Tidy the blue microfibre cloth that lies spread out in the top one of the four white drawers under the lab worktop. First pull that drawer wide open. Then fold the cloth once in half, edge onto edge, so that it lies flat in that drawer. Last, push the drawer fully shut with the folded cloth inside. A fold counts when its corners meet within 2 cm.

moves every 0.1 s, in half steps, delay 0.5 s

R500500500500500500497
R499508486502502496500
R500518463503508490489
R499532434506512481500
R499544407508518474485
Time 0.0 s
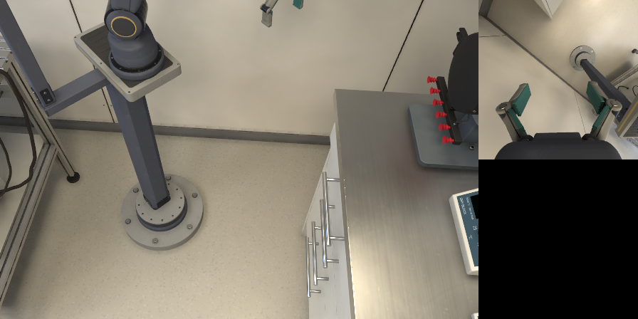C556 R535670472500600500425500434096e475575448

R498550392510522470500
R499552390510522470490
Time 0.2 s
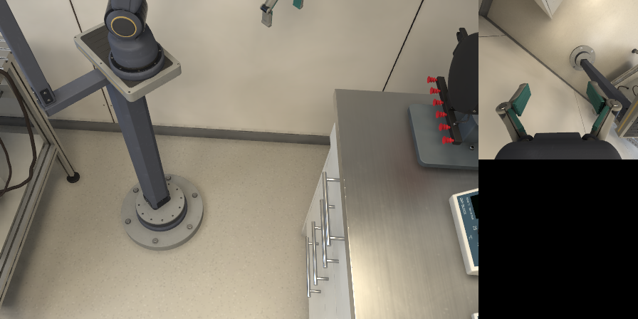C556 R535671472501600500425501434096e475575448

R499546400510518473500
R500538418506514478500
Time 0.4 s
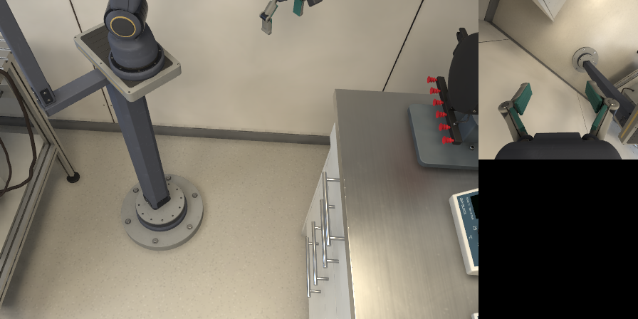C556 R535673466506600502423505437090e474575447

R499532431503514480500
R497532435504514482493
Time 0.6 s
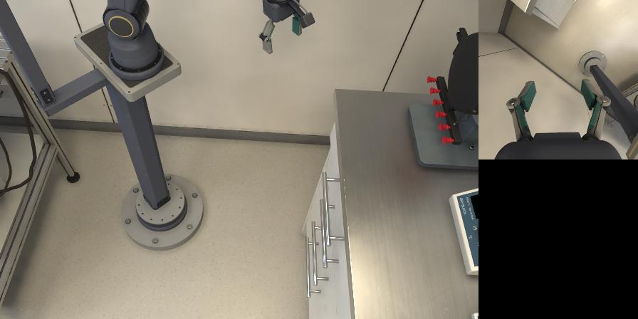C556 R535679455516599505419516444078e471574445

R497530435505512484500
R499528434505512484500
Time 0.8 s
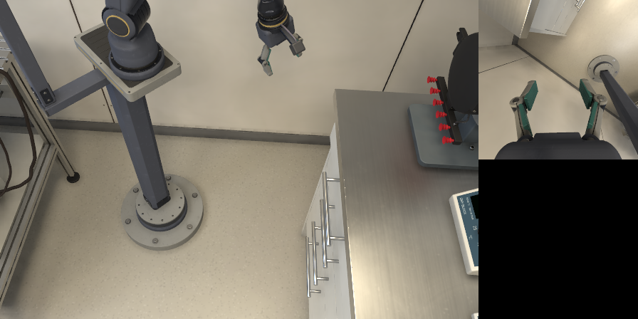C556 R535685443528596508417528451072e470574441

R500528436506512481500
R499534424506514478492e451572365
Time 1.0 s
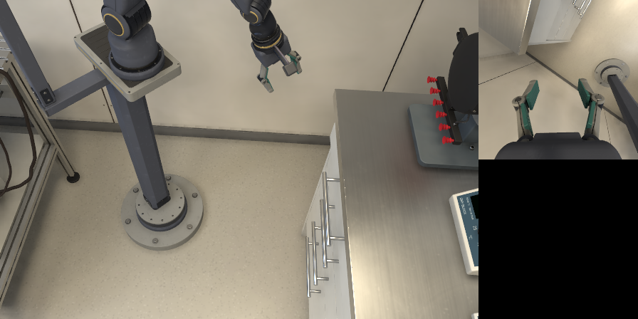C556 R535689434536593508418536456070e471575434

R498544402508520474500
R498550388510522470488
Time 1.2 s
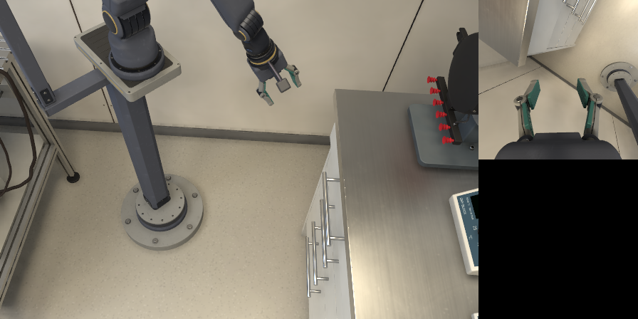C556 R535692427542590508418542461064e471577425

R498552385511522467500
R502556387511522467488
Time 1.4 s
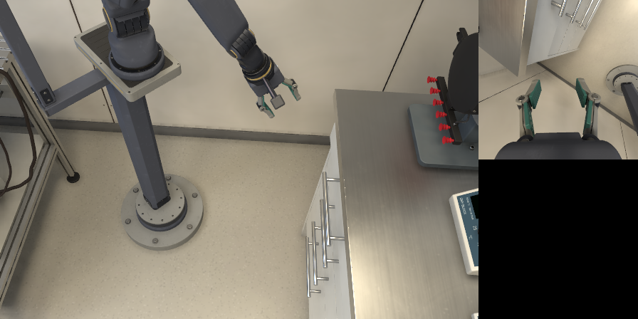C556 R535695420549587508419548466063e469581413

R510558389511524467500
R533560409510522470500
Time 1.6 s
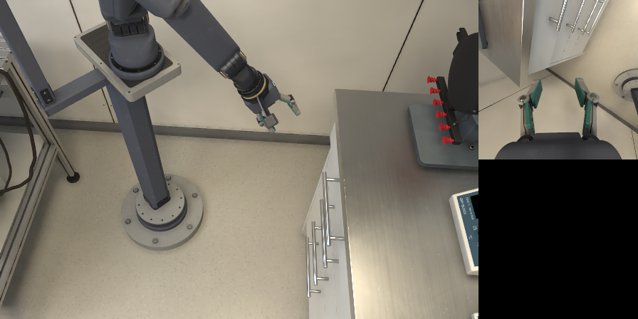C556 R535700411557582507422556472057e464589398

R564562446508518477500
R574556476505512484500
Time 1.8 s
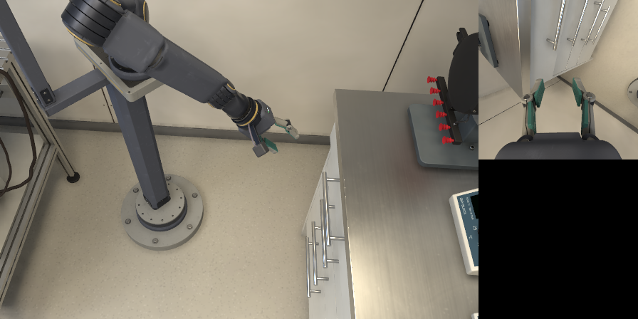C556 R535705398567574505428566481049e454603382

R559540492502508489500
R536522499501504494500
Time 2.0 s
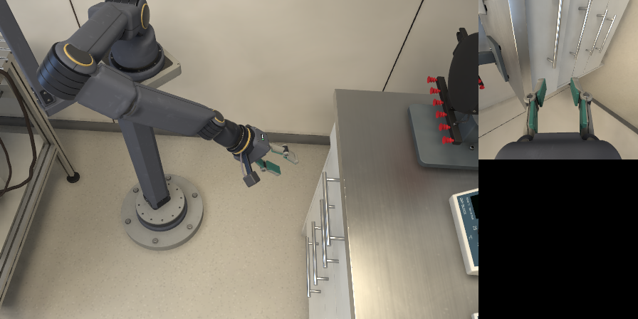C556 R536712385576565502435576490041e441620371

R515510504
hold
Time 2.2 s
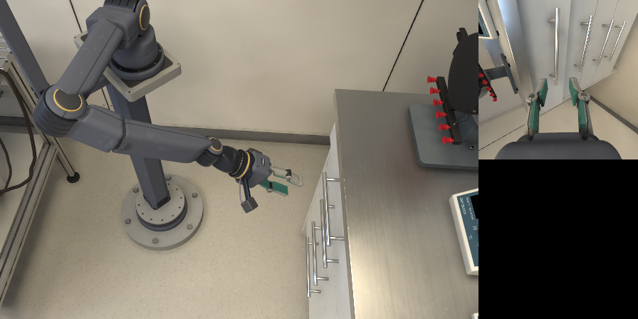C556 R540718376583556498444583498040e433639367

R500502503500500500500
R501500502
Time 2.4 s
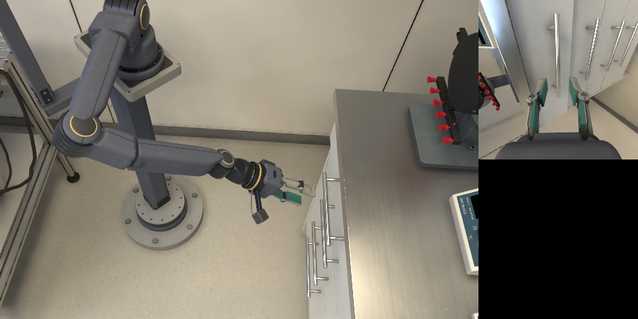C556 R548724374586552495448586502040e437653366

R510504500500500500496
R523514498
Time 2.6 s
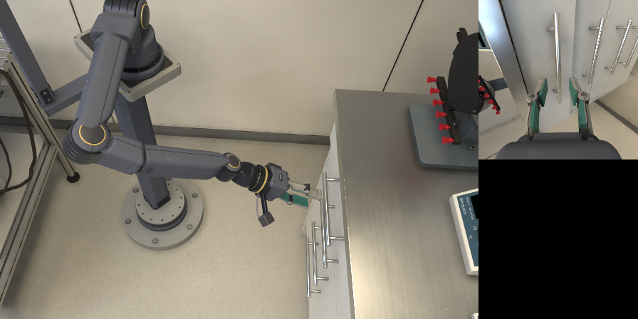C556 R552725374586550495450587503040e439658366

R533522498500500500494
R538522497
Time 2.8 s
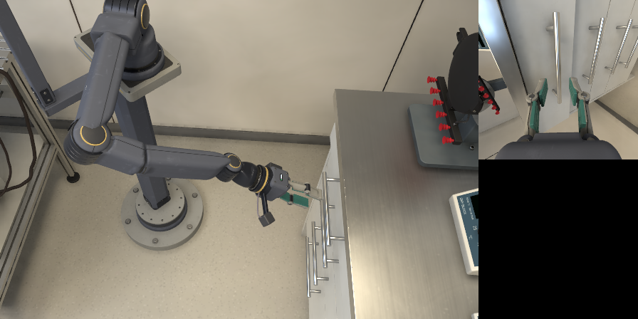C556 R551726374586550495450586503040e439659366

R535520497
R530518498
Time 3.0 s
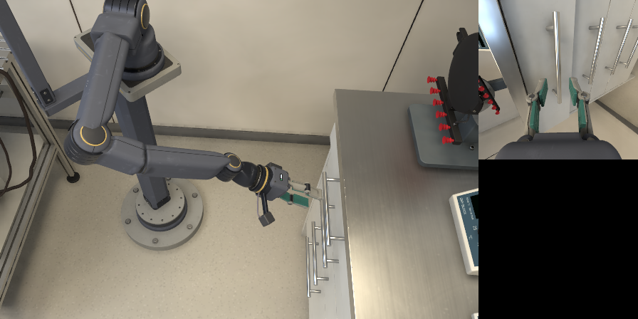C556 R552726374586550494450587503040e440659366

R520512500
R507504500
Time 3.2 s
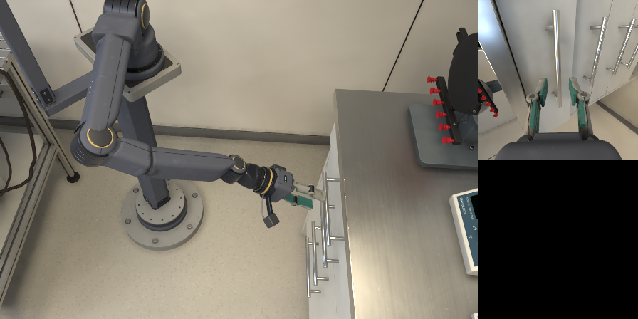C556 R555728374586550495450587503036e442660366

hold
R499500498500500500466
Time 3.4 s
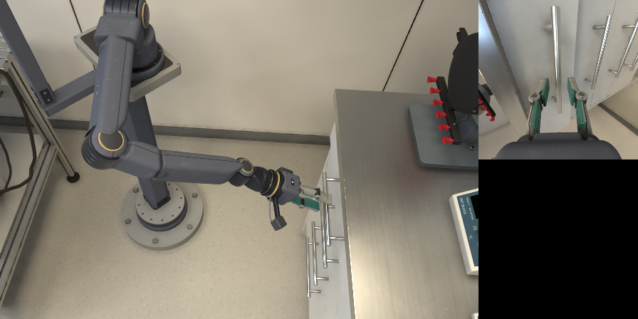C556 R559730373586550495450587503034e446663366

hold
hold
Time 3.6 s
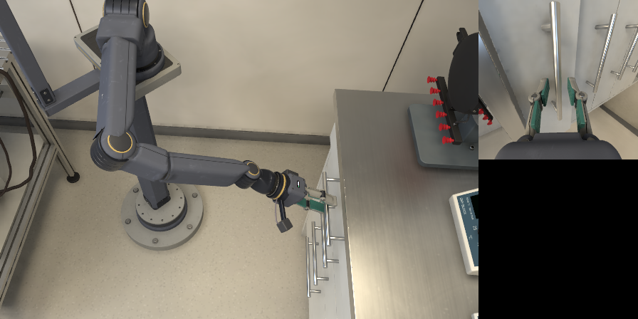C556 R562732373586550495450587503034e450665366

hold
hold
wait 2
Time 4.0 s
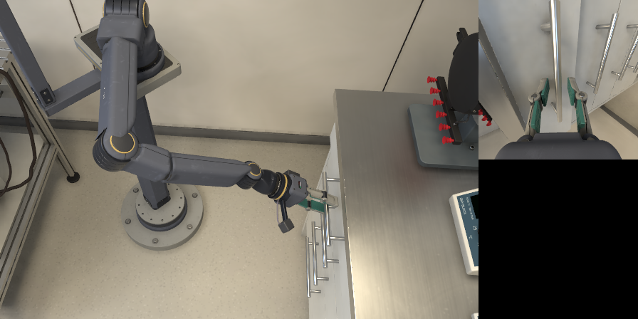C556 R563732373586550495450587503034e451665366

hold
hold
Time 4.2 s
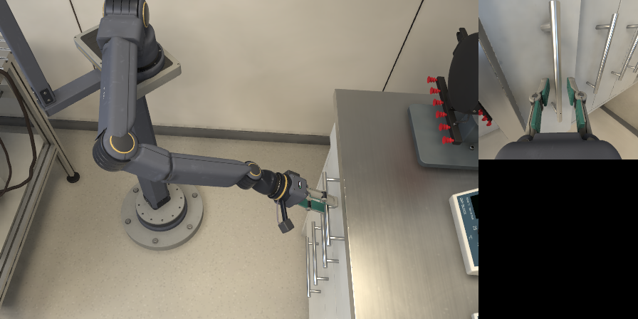C556 R563732373586550495450587503026e450665366

hold
hold
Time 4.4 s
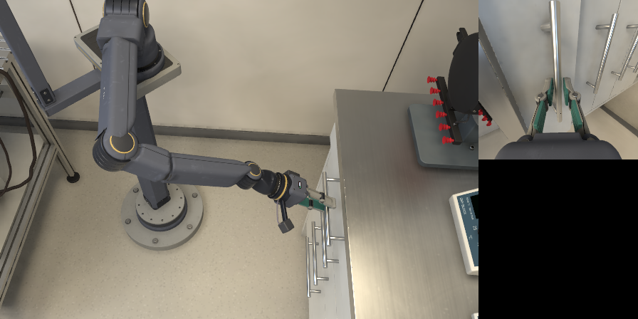C556 R563732373586550495450587503013e450665366

hold
R486500501
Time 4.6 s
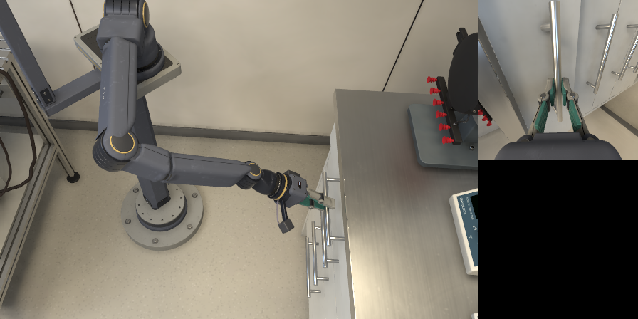C556 R563732373586550495450587503011e450665366

R467500502
R444500504
R428500506
R412500505
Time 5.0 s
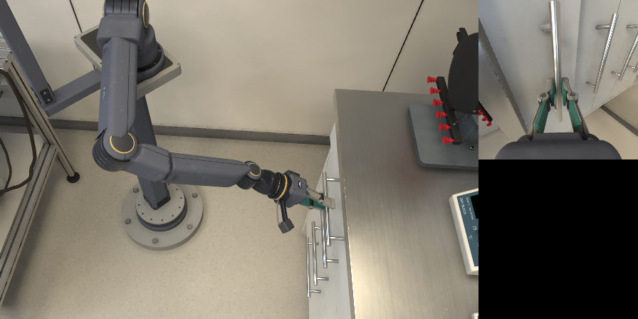C556 R563732373586550495450587503011e450665366

R406500507
R416500504
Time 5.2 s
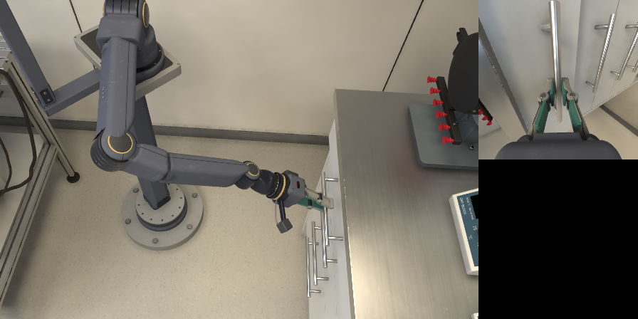C556 R561732373586550495450587503011e450665366

R434500504e450474509
R441502504e482444499
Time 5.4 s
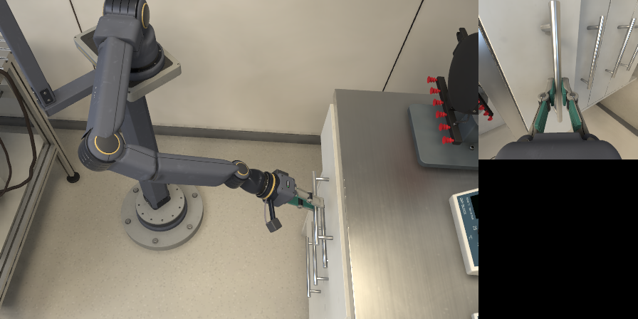C556 R551732374586550494450587503011e439665367

R431502503e495420494
R414502504e498408497
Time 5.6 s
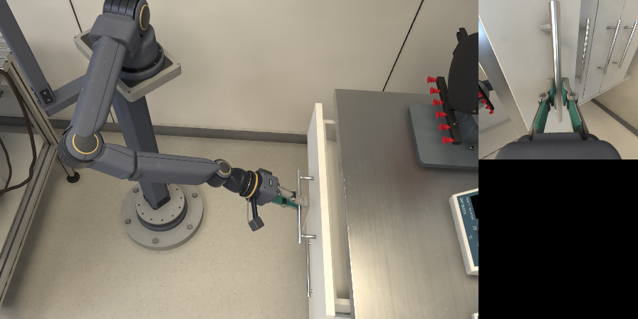C556 R543732374587550494450587503011e434665367

R402502505e501408502
R396502504e505416504
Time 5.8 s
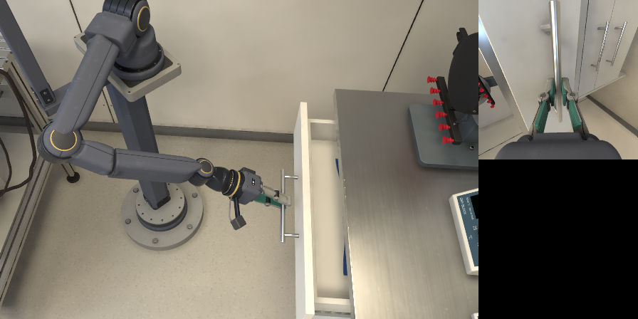C556 R535732375587550494450587503011e424665370

R395502505e506428505
R395502505e506442508
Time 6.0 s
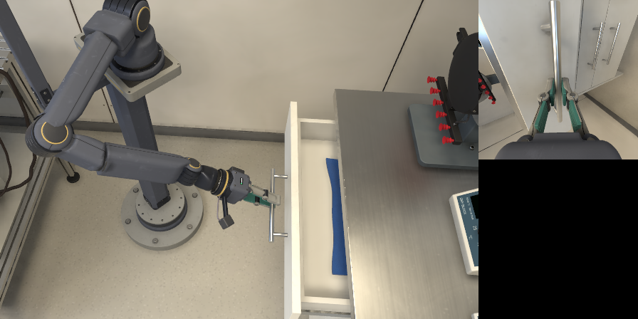C556 R528732375587549494451587503011e421660370

R398502505e509454506
R398502505e515464504
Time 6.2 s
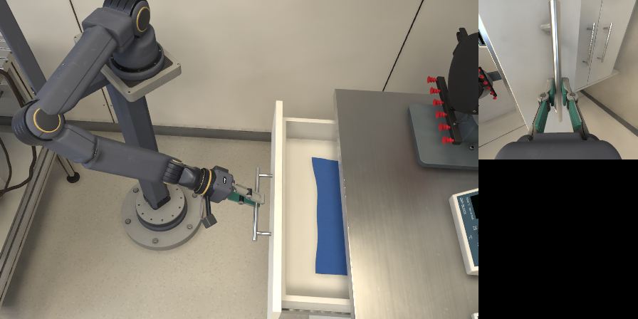C556 R517732376587549495451587503011e419651370

R396502504e519476499
R395502505e520486497
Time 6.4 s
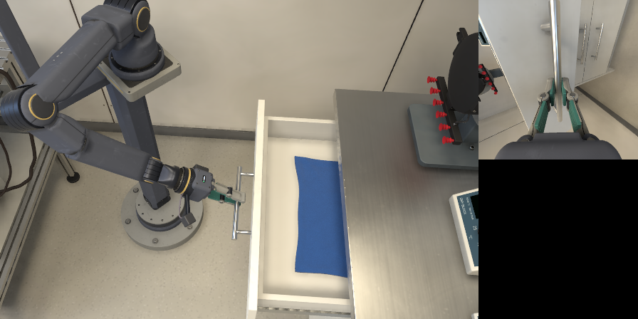C556 R505732377587549495451587503011e418642371

R401502503e520498493
R411502503e515506494
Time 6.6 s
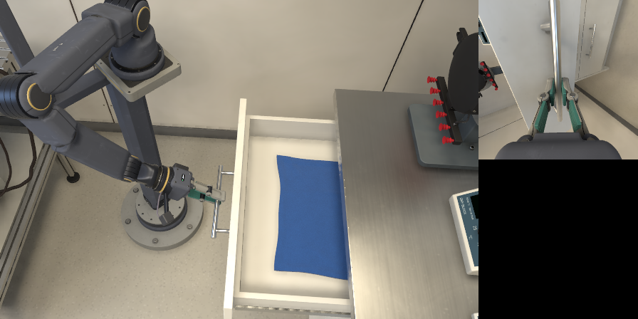C556 R493732378587549495451587503011e418636372

R425502503e514512492
R444502501e514514492
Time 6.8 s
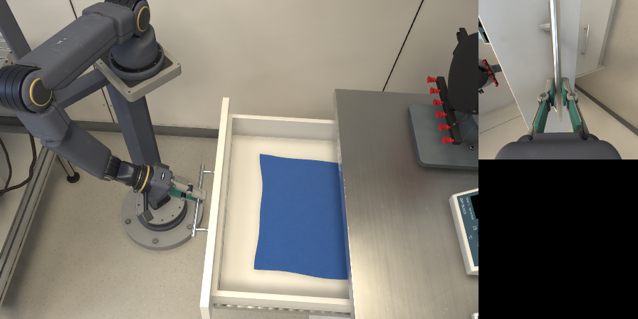C556 R481732379587549495451587503011e419632372

R460502499e512512493
R472502498e509510496
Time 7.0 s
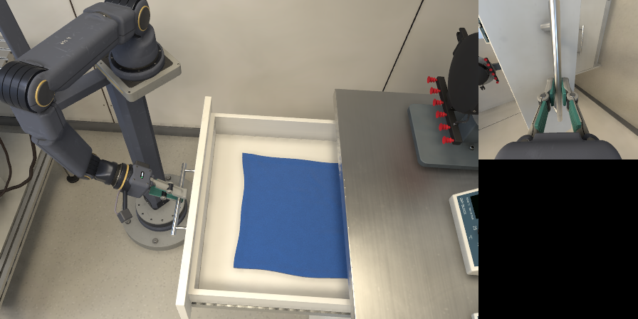C556 R467732380587549495451587503011e422630372

R479502498498500501523e505506496
hold
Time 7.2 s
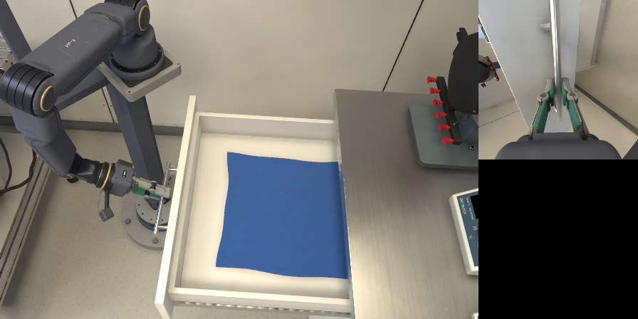C556 R460732380587549495451587503011e423631371

hold
hold
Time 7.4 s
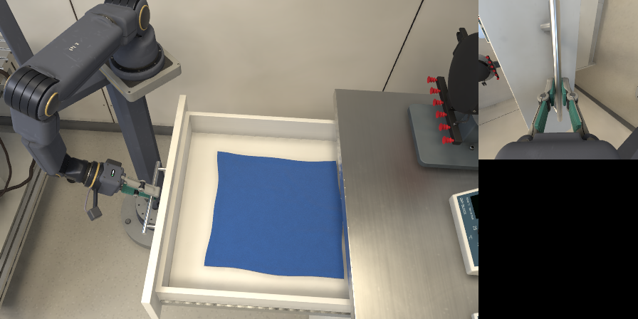C556 R455732380587549495451587503011e424633371

hold
hold
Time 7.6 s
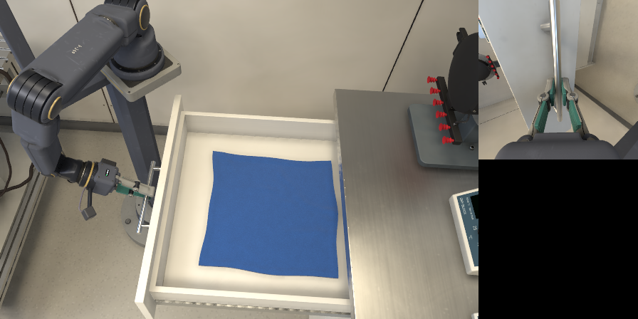C556 R452732380587549495451587503011e425634370

hold
hold
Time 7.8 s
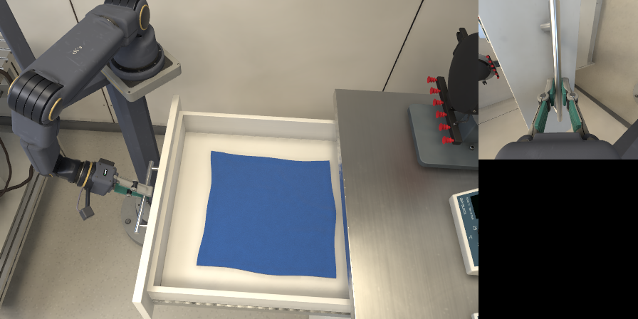C556 R451732380587550495451587503012e425634370

hold
hold
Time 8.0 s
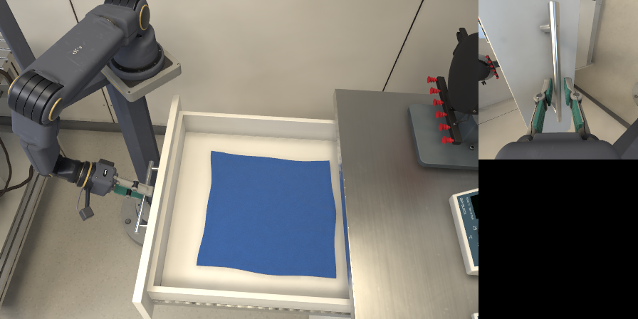C556 R451732380587550495450587503025e425634370

R481484501e513496498
R463464500500498503500e517482500
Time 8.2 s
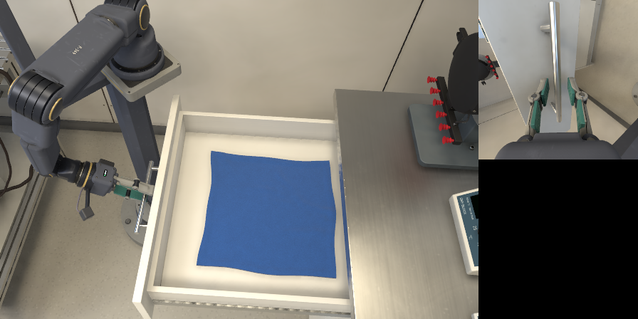C556 R451732380587550495450587503034e425634370

R466446495494486509500e528446507
R482432489489472518500e541412519
R501426482483460527500e567392531
R518428477481452531500
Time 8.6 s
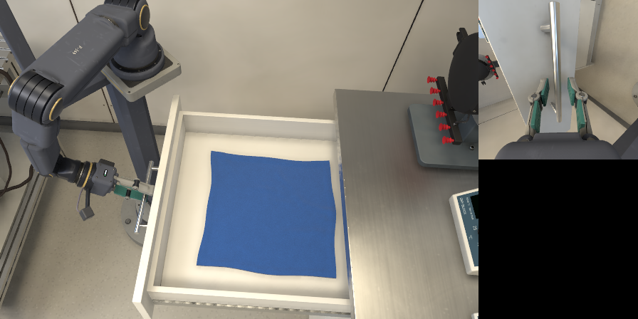C556 R451732380587550495450587503034e425634370

R530436473479448533500
R538446467479448533497
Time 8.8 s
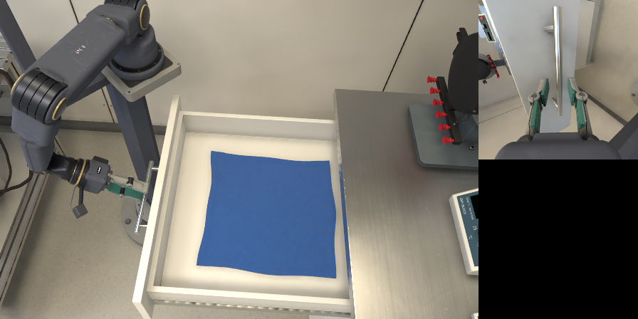C556 R447729380586551495449586502034e427632370

R554460458479448533500
R568472451479448533495
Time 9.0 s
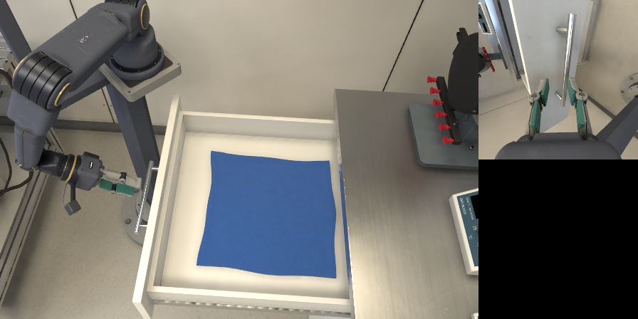C556 R445721379582557501444582493034e431622372

R576486445478450534500
R581496441478450534500
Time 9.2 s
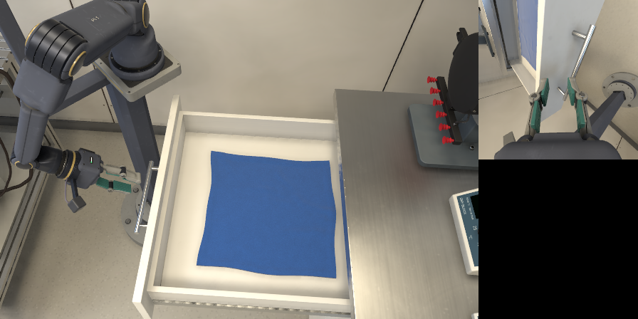C556 R446713376574567511437574476034e441610376

R584498442479450533500
R584500442478450531496
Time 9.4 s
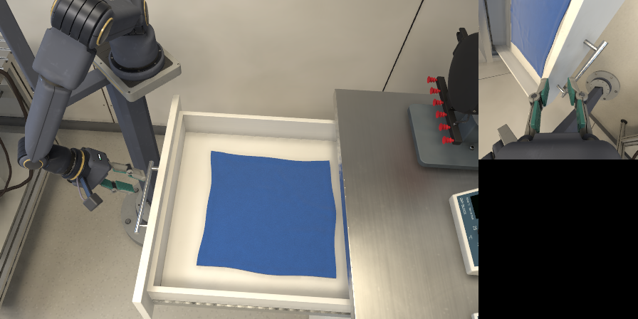C556 R450707373561577519435562457034e452601382

R579508442476450532500
R571520448478452531500
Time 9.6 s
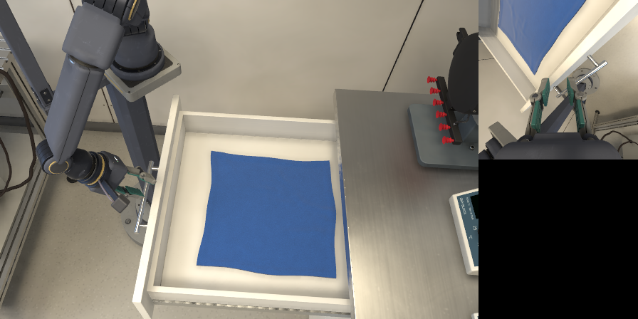C556 R458703367546586523438550440029e463596389

R557550459482460526500
R539582469487470519500
